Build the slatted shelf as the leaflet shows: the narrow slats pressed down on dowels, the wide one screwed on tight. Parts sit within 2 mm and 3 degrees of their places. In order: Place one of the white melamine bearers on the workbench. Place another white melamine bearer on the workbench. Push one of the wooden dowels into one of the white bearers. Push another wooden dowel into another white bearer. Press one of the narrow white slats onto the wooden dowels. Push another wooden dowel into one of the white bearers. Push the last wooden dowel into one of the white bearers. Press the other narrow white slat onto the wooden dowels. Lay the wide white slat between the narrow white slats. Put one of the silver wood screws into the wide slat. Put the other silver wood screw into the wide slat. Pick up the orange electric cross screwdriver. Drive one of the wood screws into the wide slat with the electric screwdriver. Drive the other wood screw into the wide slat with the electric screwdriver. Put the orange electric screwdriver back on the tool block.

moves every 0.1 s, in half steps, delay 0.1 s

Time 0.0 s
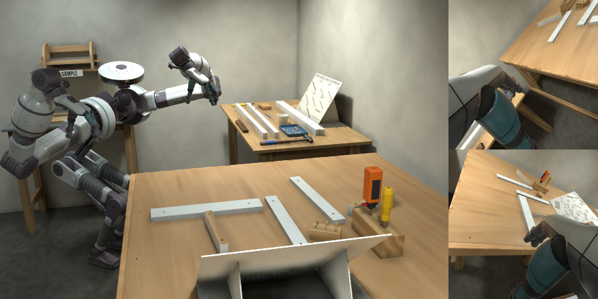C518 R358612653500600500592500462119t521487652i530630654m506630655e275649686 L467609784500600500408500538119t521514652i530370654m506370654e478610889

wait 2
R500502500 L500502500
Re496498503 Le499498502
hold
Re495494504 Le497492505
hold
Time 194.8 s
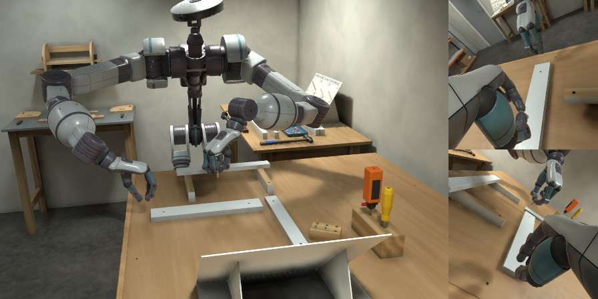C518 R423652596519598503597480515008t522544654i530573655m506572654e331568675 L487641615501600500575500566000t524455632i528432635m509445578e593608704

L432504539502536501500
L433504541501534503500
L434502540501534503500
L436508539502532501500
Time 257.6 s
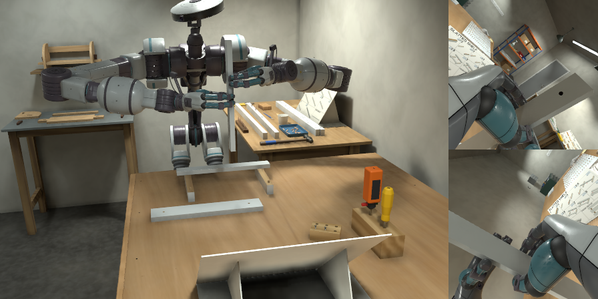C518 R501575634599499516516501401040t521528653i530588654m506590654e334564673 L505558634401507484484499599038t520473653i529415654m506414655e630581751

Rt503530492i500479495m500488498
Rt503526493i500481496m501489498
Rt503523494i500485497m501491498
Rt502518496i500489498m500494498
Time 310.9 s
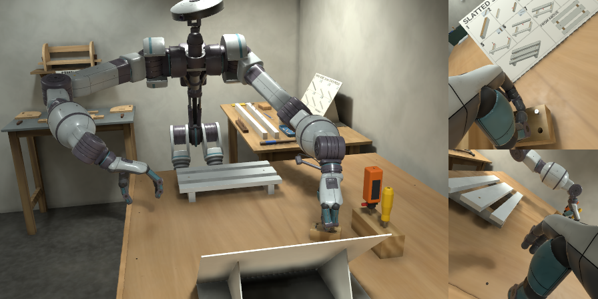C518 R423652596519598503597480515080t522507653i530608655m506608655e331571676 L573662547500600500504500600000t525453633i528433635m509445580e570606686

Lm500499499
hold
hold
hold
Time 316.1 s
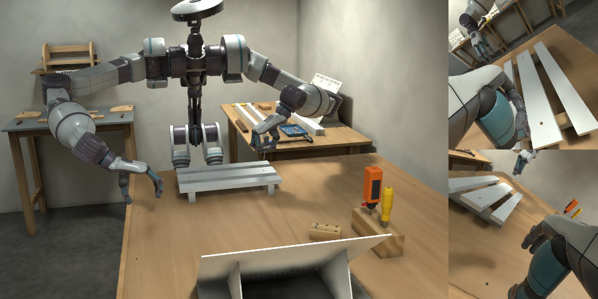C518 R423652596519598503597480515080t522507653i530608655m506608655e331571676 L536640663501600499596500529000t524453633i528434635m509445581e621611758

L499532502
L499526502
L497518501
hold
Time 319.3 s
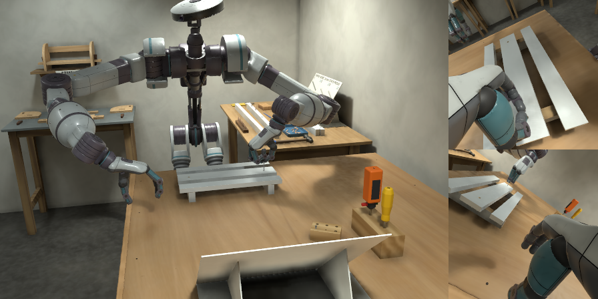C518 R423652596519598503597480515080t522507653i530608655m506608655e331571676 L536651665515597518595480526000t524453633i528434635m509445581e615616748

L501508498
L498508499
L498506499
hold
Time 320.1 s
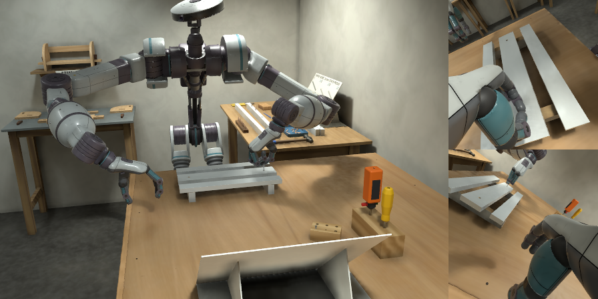C518 R423652596519598503597480515080t522507653i530608655m506608655e331571676 L535653664515597518595480526000t524453633i528434635m509445581e615617748

L499508502
L500508500
L500508500
L500506500
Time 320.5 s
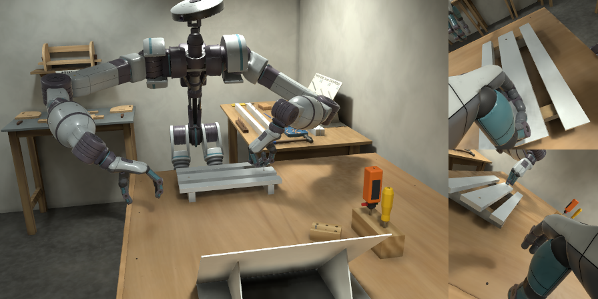C518 R423652596519598503597480515080t522507653i530608655m506608655e331571676 L535655665515597518595480526000t524453633i528434635m509445581e615617748

L500506500
hold
L500506500
hold
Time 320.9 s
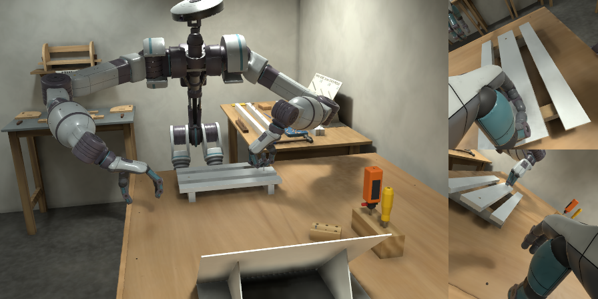C518 R423652596519598503597480515080t522507653i530608655m506608655e331571676 L535655665515597518595480526000t524453633i528434635m509445581e615618748

hold
hold
hold
L502504501t500498500i500501500
L500502500t500500501i500501500
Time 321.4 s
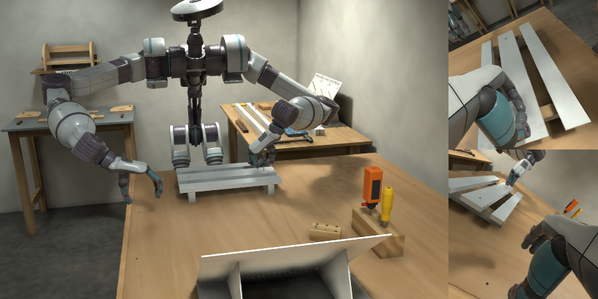C518 R423652596519598503597480515080t522507653i530608655m506608655e331571676 L535655664515597518595480526000t524453633i528434634m509445581e615618748

Lt500501500i500499500
L500500500
L500498500t500502500i500498500
L500494500t500502500i500498500
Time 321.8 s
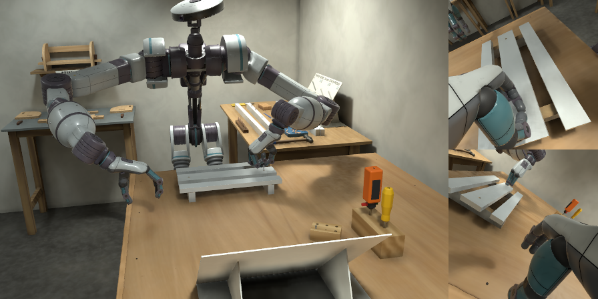C518 R423652596519598503597480515080t522507653i530608655m506608655e331571676 L535655664515597518595480526000t524454633i528434635m509445581e615618748

L500488500t500506500i499492500m500501504
L501484498t500509500i498489500m500500507
L503478499t500507501m500500508
L502474501t500503501i499495501m500500506
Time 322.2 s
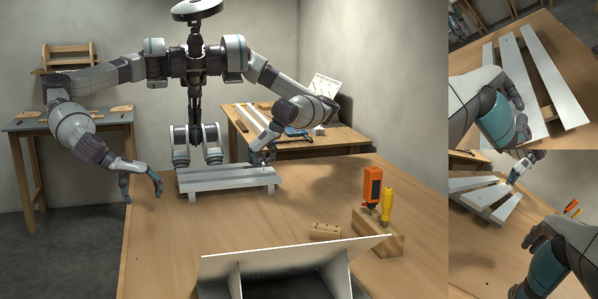C518 R423652596519598503597480515080t522507653i530608655m506608655e331571676 L535653664515597518595480526003t524460633i527426634m509446585e615617748

L502480501m500500504
Lm500500503
hold
hold
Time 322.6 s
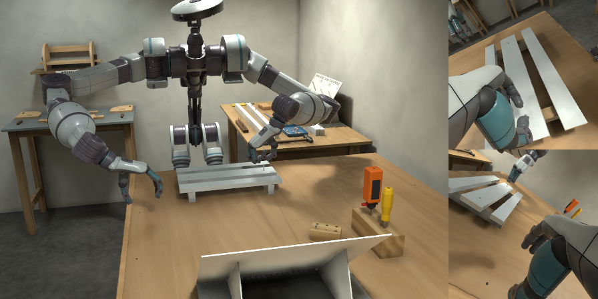C518 R423652596519598503597480515080t522507653i530608655m506608655e331571676 L536649665515597518595480526009t524463634i526421635m509446592e615616747

L497480501
L499462497
L506452480498494499500
L513458462497486501500
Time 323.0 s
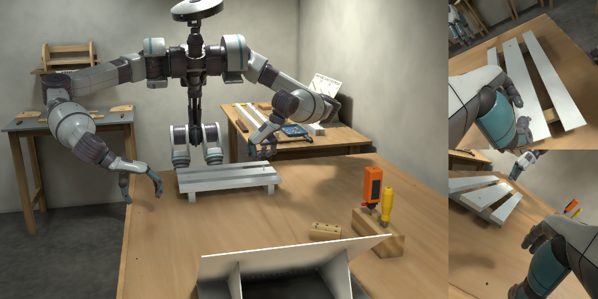C518 R423652596519598503597480515080t522507653i530608655m506608655e331571676 L536644664515597518595480526009t524463634i526421635m509446593e616615746

L521472434497478501500e495488470
L525488414496472500500
L528498397493470501500
L526504391493468501500
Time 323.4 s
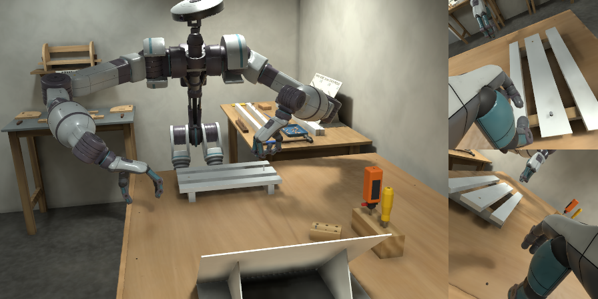C518 R423652596519598503597480515080t522507653i530608655m506608655e331571676 L540639649512598518589481542009t524463634i526421635m509446593e614613740

L527502394491468500500
L528500397491468500500
L531498399491468500500
L535498396491468500500
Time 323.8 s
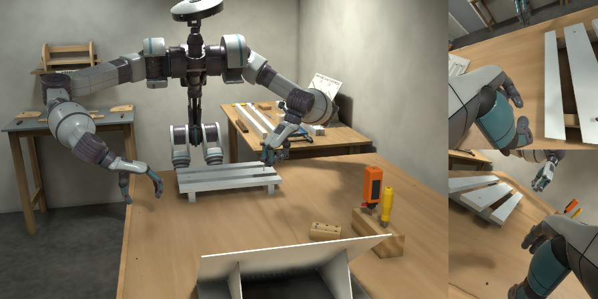C518 R423652596519598503597480515080t522507653i530608655m506608655e331571676 L545640627507598516577484562009t524463634i526421635m509446593e609614731

L531500394489468499500
L529502393490466497500
L525502393490466497500
L523498392490468497500
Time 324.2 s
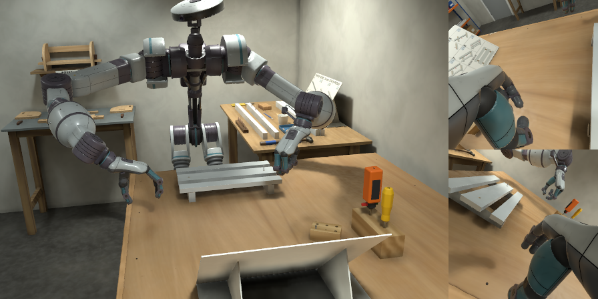C518 R423652596519598503597480515080t522507653i530608655m506608655e331571676 L552639605504599513560487579009t524463634i526421635m509446593e603614721

L523498397489468499500
L526498400489468499500e467486451
L530498401489468499500
L534496398490468497500
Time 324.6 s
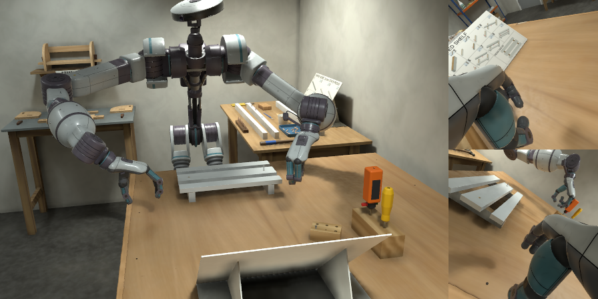C518 R423652596519598503597480515080t522507653i530608655m506608655e331571676 L557639584501600509541492591009t524463634i526421635m509446593e595612709

L533500395490466497500
L528502392490466497500
L525510398489468499500
L523522410490470497500
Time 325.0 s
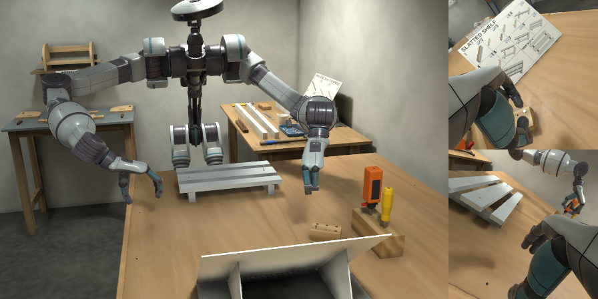C518 R423652596519598503597480515080t522507653i530608655m506608655e331571676 L563639562499600504518496598009t524463634i526421635m509446593e585607696

L519546438493478496500
L510566464495488497500
L506570485495494497500
L502556496e498522508
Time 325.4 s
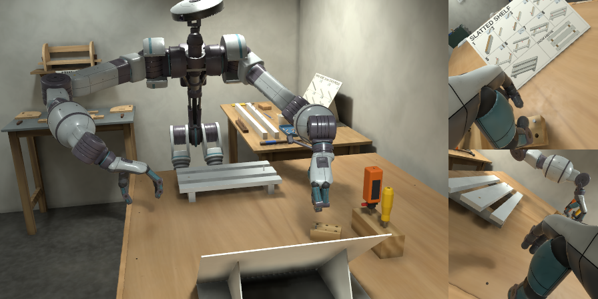C518 R423652596519598503597480515080t522507653i530608655m506608655e331571676 L566649550499600502505499600009t524463634i526421635m509446593e575605688

L500542500
L497530501
L498516499
L500506500500500500500
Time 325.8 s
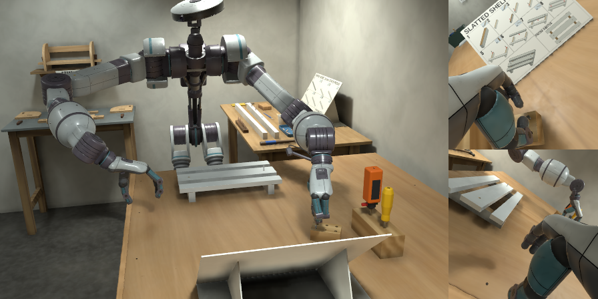C518 R423652596519598503597480515080t522507653i530608655m506608655e331571676 L566656550500600500504500600009t524463634i526421635m509446593e574608689

L500502500
hold
L500502500
L502510496
L504520493
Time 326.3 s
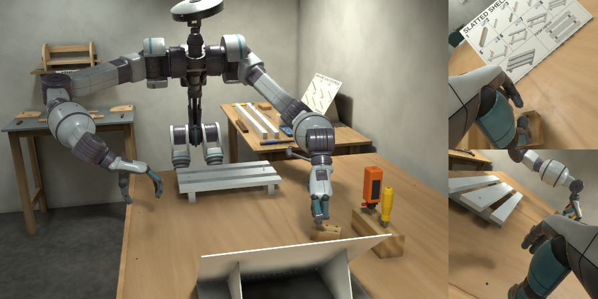C518 R423652596519598503597480515080t522507653i530608655m506608655e331571676 L566657550500600500504500600009t524463634i526421635m509446593e574609689

L504526493
L501524494
L501522498
L502516501
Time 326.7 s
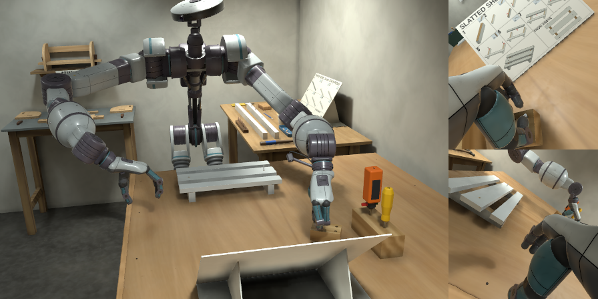C518 R423652596519598503597480515080t522507653i530608655m506608655e331571676 L567662549500600500504500600009t524463634i526421635m509446593e572609688

L502512501
L503510499
L500508500
hold
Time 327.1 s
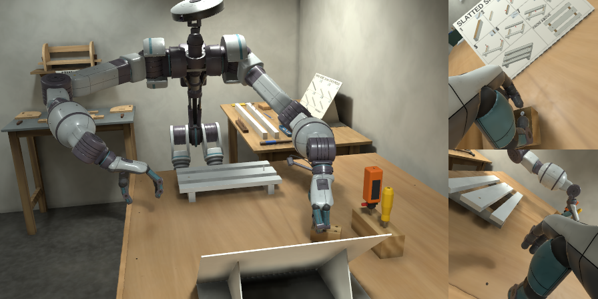C518 R423652596519598503597480515080t522507653i530608655m506608655e331571676 L567664549500600500504500600009t524463634i526421635m509446593e571610688

hold
hold
L499500502
L496498503
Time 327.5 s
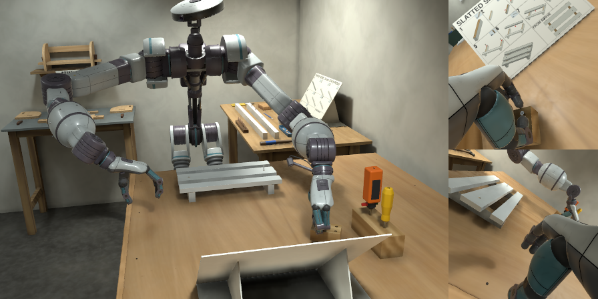C518 R423652596519598503597480515080t522507653i530608655m506608655e331571676 L567664549500600500504500600008t524462633i526421635m509446593e571610688

hold
hold
hold
Lt500497500i501504500
Lt500495500i501505500
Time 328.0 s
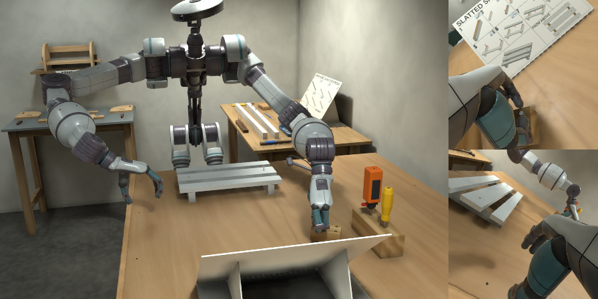C518 R423652596519598503597480515080t522507653i530608655m506608655e331571676 L567664549500600500504500600008t524462634i526421635m509446593e571610688

Li501505500
Lt500496500i500505500
Li500505500
Lt500497500i501505500
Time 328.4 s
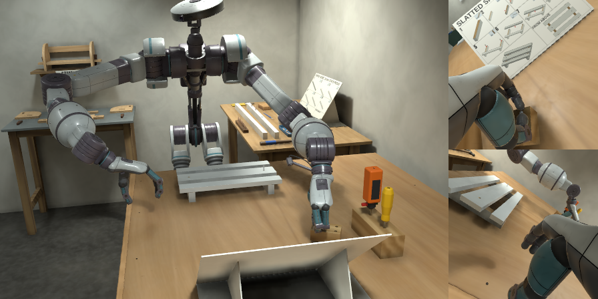C518 R423652596519598503597480515080t522507653i530608655m506608655e331571676 L567664549500600500504500600000t524457634i527428636m509446593e571610688

Lt500497500i501505500
Lt500501500i500501500
Lt500499498i500501498m500500499
Lt500496497i500503497m500501496
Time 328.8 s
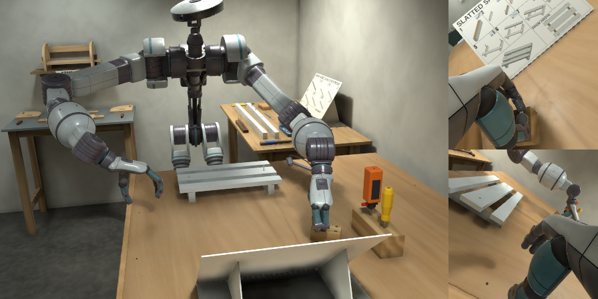C518 R423652596519598503597480515080t522507653i530608655m506608655e331571676 L567664549500600500504500600000t524457634i527431636m509446593e571610688

Lt501496498
Lt501496499m500500496
Lt501497500i500502500m500500496
Lt500499500i500501500m500500496
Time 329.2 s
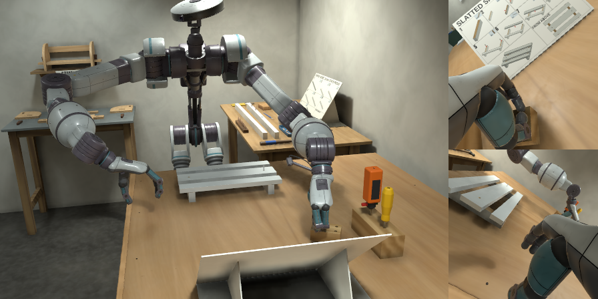C518 R423652596519598503597480515080t522507653i530608655m506608655e331571676 L567664549500600500504500600000t524455633i527432635m509446587e571610688

Li500501500m500500496
L500498500m500499498
L500496500
L500492500
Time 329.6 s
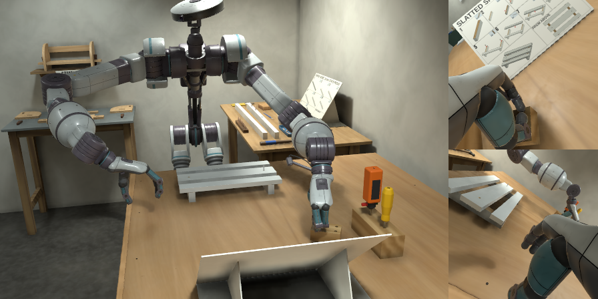C518 R423652596519598503597480515080t522507653i530608655m506608655e331571676 L567664549500600500504500600000t524455633i527432635m509446584e571610688

L500488500
L500486500
L500486500
L500484500
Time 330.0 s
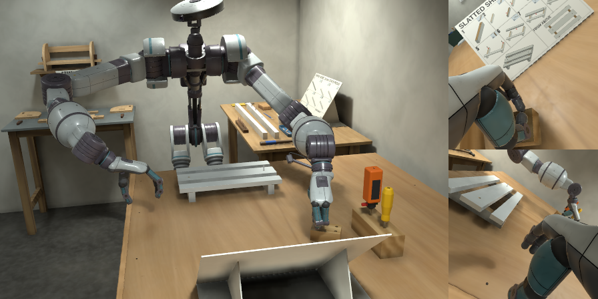C518 R423652596519598503597480515080t522507653i530608655m506608655e331571676 L567662549500600500504500600000t524455633i527432635m509445584e572610688

L500484500
L500484500
L500484500m500500501
L500486500
